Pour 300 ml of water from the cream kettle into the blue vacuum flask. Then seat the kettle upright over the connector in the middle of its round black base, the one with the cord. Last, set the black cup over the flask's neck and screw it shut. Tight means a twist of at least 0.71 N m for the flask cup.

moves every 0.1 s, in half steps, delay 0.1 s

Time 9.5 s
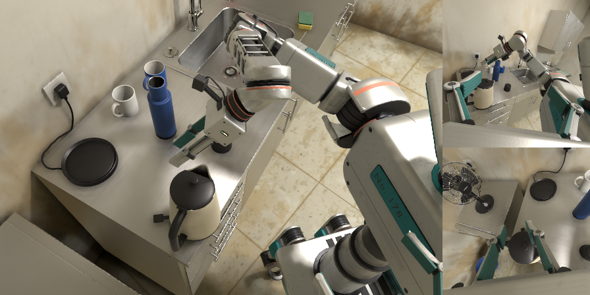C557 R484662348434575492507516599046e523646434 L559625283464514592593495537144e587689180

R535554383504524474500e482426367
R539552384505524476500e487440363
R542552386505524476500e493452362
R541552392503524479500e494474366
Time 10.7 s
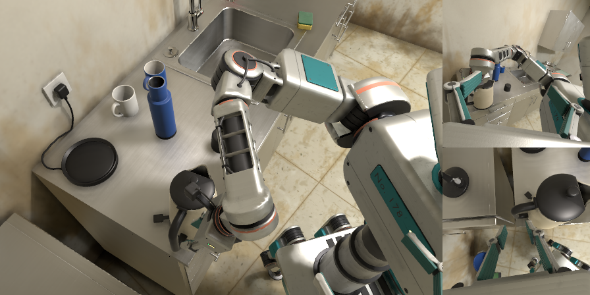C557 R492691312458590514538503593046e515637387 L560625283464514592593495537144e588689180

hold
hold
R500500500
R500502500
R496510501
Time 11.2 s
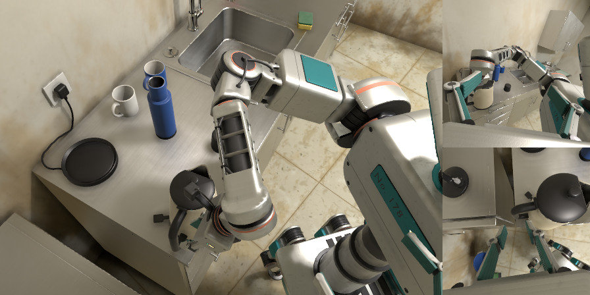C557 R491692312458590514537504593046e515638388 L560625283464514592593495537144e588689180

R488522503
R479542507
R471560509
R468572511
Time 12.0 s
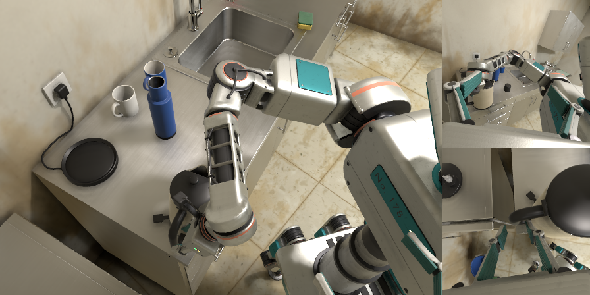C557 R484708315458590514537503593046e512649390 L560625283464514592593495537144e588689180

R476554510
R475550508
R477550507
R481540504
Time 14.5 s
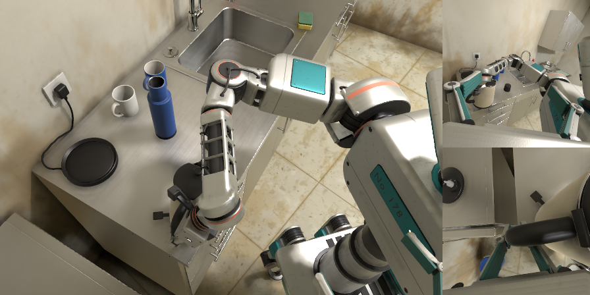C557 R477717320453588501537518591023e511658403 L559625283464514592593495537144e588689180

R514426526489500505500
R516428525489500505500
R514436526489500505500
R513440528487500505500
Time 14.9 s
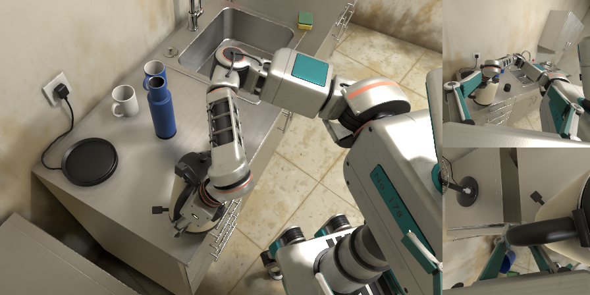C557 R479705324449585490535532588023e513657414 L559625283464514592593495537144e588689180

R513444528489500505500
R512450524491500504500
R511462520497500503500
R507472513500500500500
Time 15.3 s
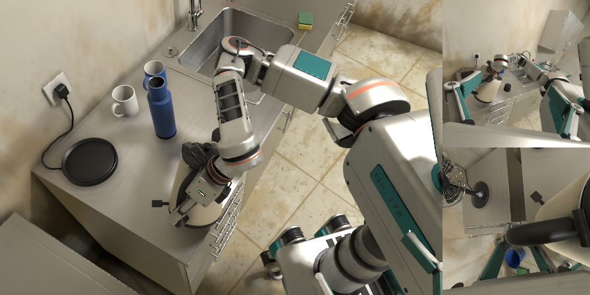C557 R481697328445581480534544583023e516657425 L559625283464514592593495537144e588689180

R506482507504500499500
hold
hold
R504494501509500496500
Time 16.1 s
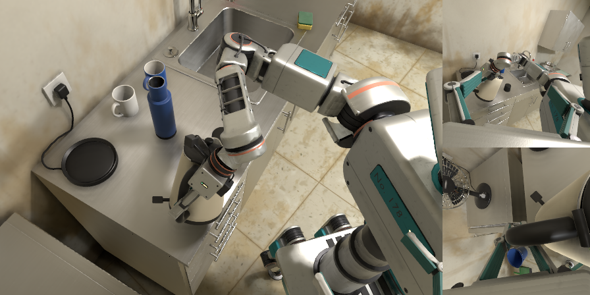C557 R482694330444580478533546582023e518657427 L559625283464514592593495537144e588689180

R499490504
R494484510
R484474518504498499500
R474462529500496500500
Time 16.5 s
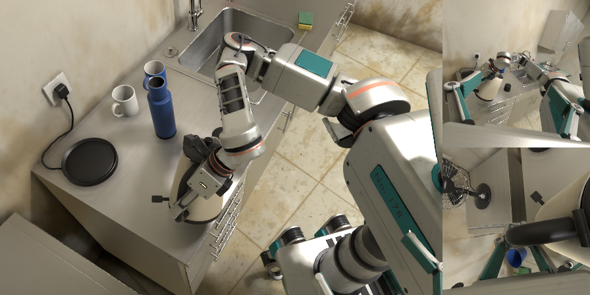C557 R481693330444580479534545583023e518656427 L559625283464514592593495537144e588689180

R462452540496494501500
R452444548494494501500
R444438552492494502500
R443436554491494504500
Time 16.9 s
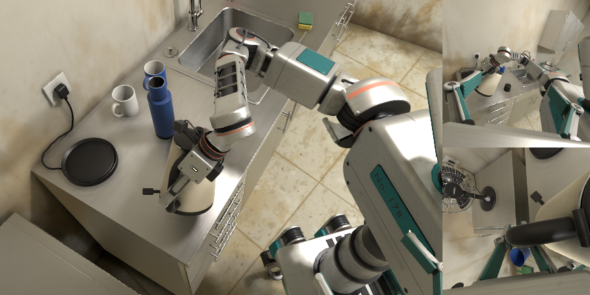C557 R475687336444578473530550581023e521658435 L559625283464514592593495537144e588689180

R443434554491496504500
R443434556491496504500
R443434554493494504500
R443436554493494504500
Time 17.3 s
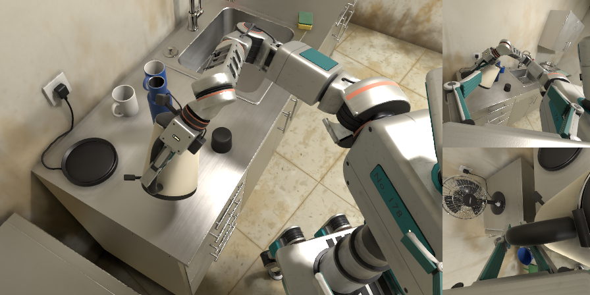C557 R464677345443573463526559577023e526660444 L559625283464514592593495537144e588689180

R443436556491494504500
R445436556491496504500
R445436556491496504500
R447438553491496504500
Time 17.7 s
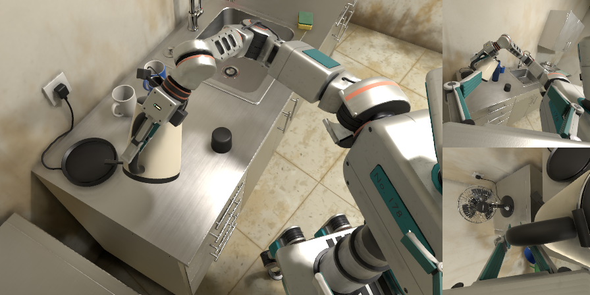C557 R453667355442568454521566572023e530661449 L559625283464514592593495537144e588689180

R453444546493496504500
R461452538495496503500
R476464528498498502500
R486472518
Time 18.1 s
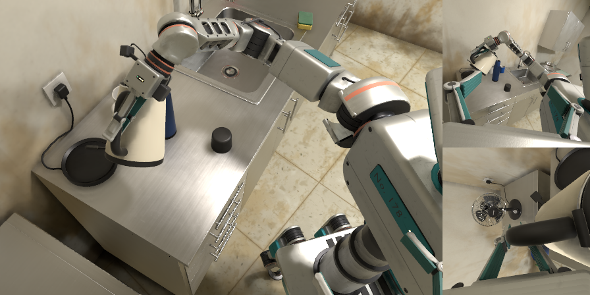C557 R444658363442562447517572567023e531662450 L559625283464514592593495537144e588689180

R494484510502500502500
R499490504
hold
R504494501504500499500
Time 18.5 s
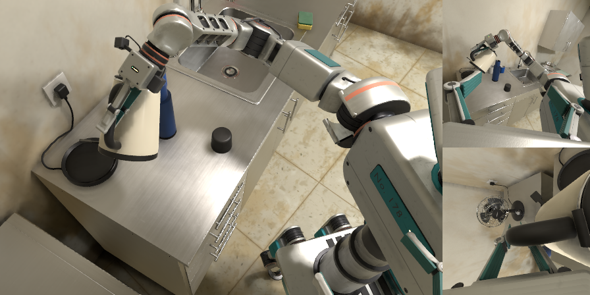C557 R442655365441560446515574566023e531661450 L559625283464514592593495537144e588689180

hold
hold
R506492509502500500500
R508490519498500500500
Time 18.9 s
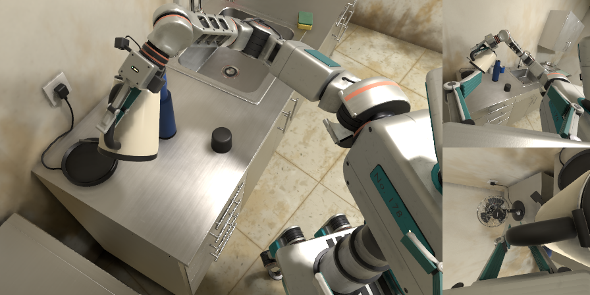C557 R442656365441560446515574565023e531662450 L559625283464514592593495537144e588689180

R512486536491500504500
R515480548487500505500
R516476552482500504500
R515470548482500504500
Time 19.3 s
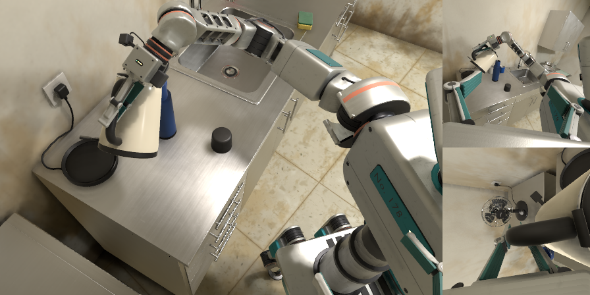C557 R443654370440554441513579560023e535665455 L559625283464514592593495537144e588689180

R515466538482500504500
R513462532485502506500
R511460528484502504500
R510460526482500504500
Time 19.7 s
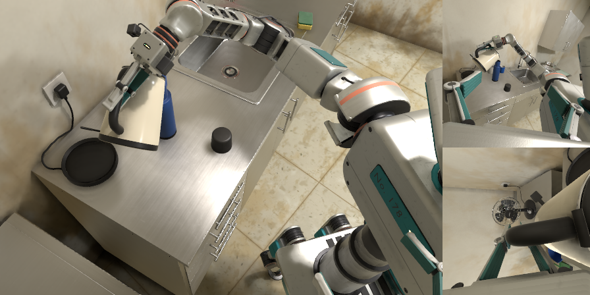C557 R445650377438544435511587548023e542668461 L559625283464514592593495537144e588689180

R510462524482500504500
R510468524484500504500
R508472519489500505500
R507478513492500502500
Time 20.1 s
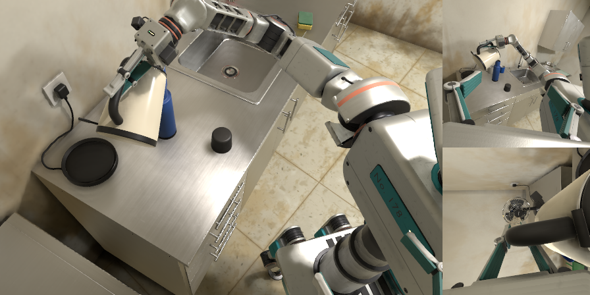C557 R446644381437534430508592537023e546669465 L559625283464514592593495537144e588689180

hold
hold
R502492502498500502500
hold
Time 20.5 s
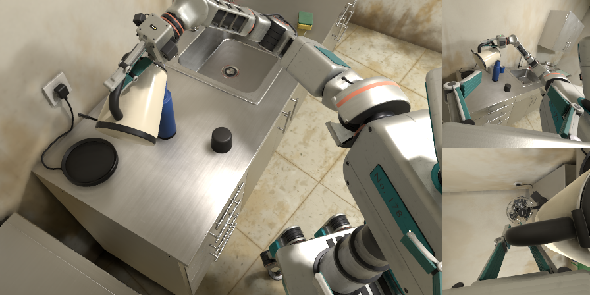C557 R446642383437531429508594534023e547669466 L559625283464514592593495537144e588689180

hold
hold
hold
hold
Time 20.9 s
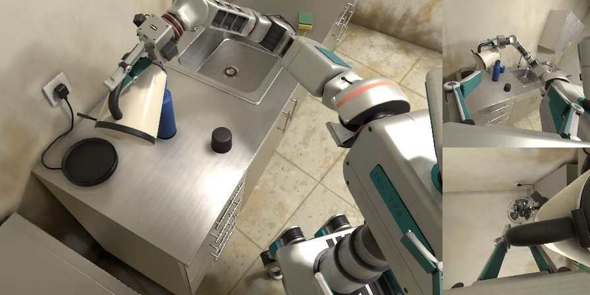C557 R446642383437529428507594533023e548669466 L559625283464514592593495537144e588689180

R506492499500500500500
hold
R506492499
hold
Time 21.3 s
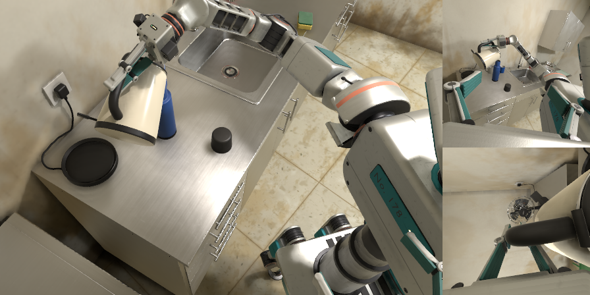C557 R446642383437529428507594532023e548669466 L559625283464514592593495537144e588689180

hold
hold
hold
hold
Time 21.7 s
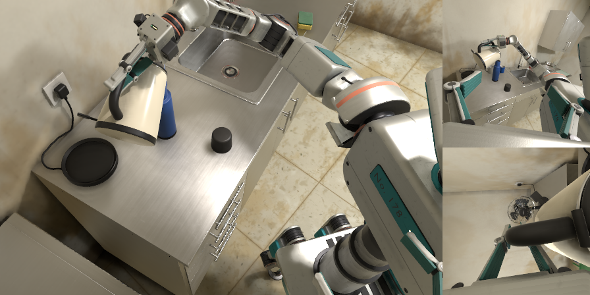C557 R446642383437529428507594532023e548669466 L559625283464514592593495537144e588689180

hold
hold
hold
hold
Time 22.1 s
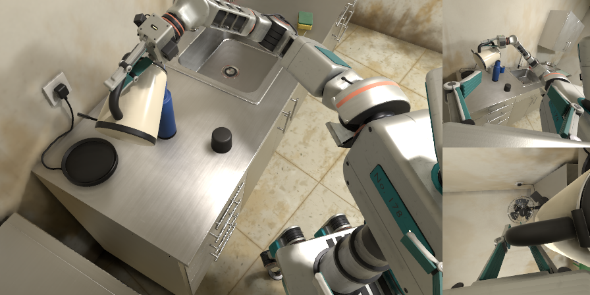C557 R446642383437529428507594532023e548669466 L559625283464514592593495537144e588689180

hold
hold
R504494501498500500500
R505494505
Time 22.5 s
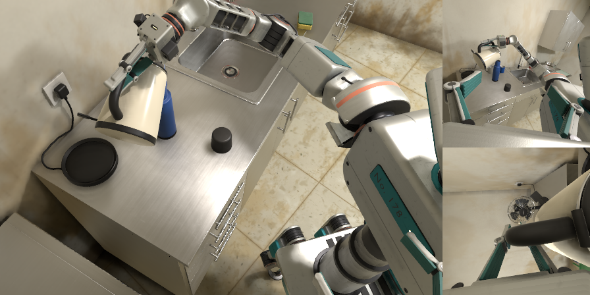C557 R446642383437529428507594532023e548669466 L559625283464514592593495537144e588689180

R506494507496500501500
R506494507
R505494505498500502500
R504494501
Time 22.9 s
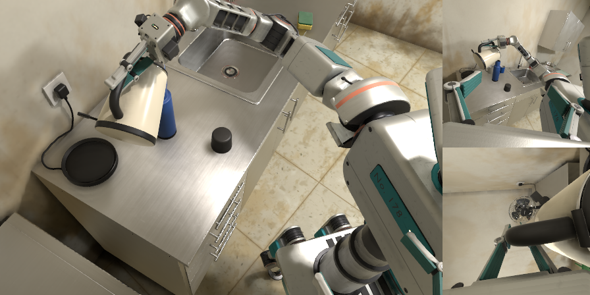C557 R447642384437527428507595530023e549670467 L559625283464514592593495537144e588689180

hold
hold
hold
hold
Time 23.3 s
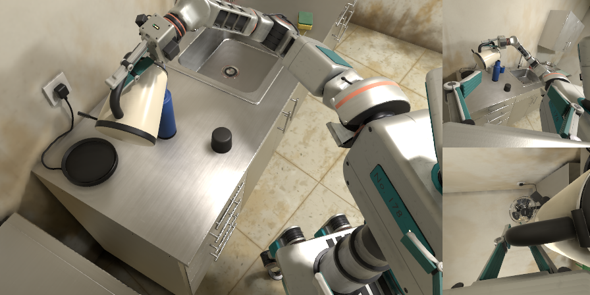C557 R447642384436527428506595530023e550670467 L559625283464514592593495537144e588689180

hold
hold
hold
hold
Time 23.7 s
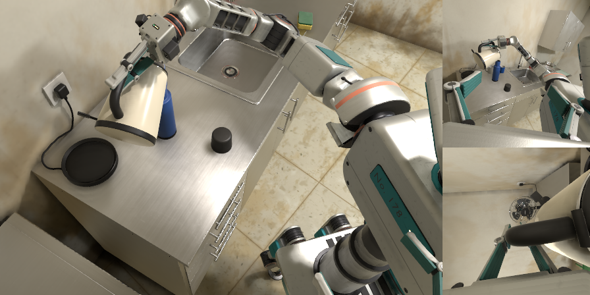C557 R447642384436527428506595530023e550670467 L559625283464514592593495537144e588689180

hold
hold
R505490503500500500500
R505488505498500500500
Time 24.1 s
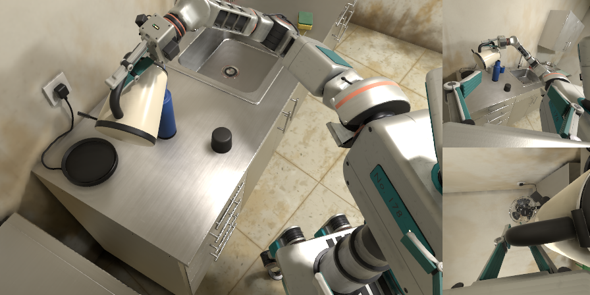C557 R447642384436527428506595530023e550670467 L559625283464514592593495537144e588689180

R506486507496500501500
hold
R505492503498500500500
hold
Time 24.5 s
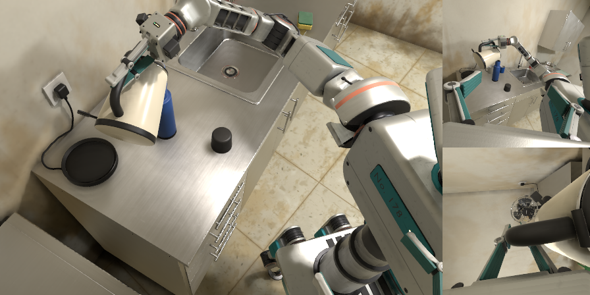C557 R447641385436525427506596528023e551670468 L559625283464514592593495537144e588689180

R502492502
hold
hold
hold
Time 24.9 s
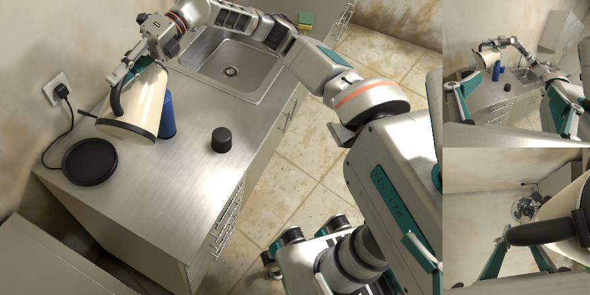C557 R447641385436525427506596528023e551670468 L559625283464514592593495537144e588689180

hold
hold
hold
hold
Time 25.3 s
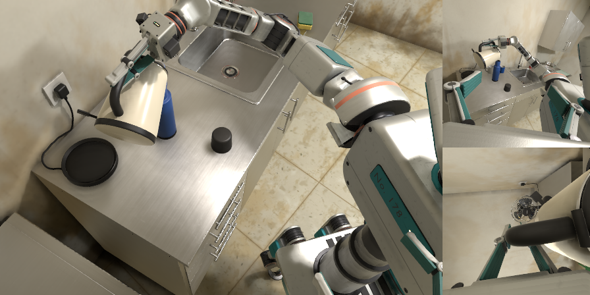C557 R447641385436525427505596528023e551670468 L559625283464514592593495537144e588689180

hold
hold
hold
R504492501498500500500
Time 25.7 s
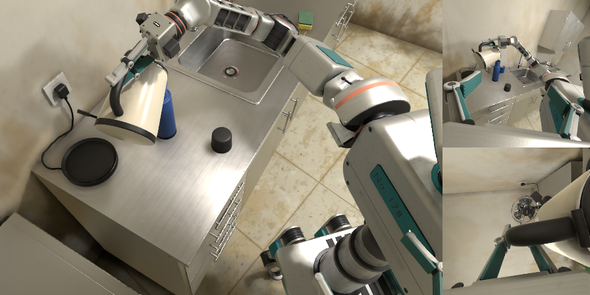C557 R447641385436525427505596528023e551670468 L559625283464514592593495537144e588689180

R505490503
R505488505496500501500
R506488507
hold
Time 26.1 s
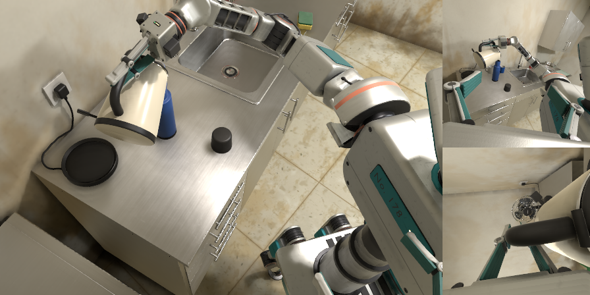C557 R447641385436524427505596526023e551670468 L559625283464514592593495537144e588689180

hold
hold
R502492500498500502500
hold
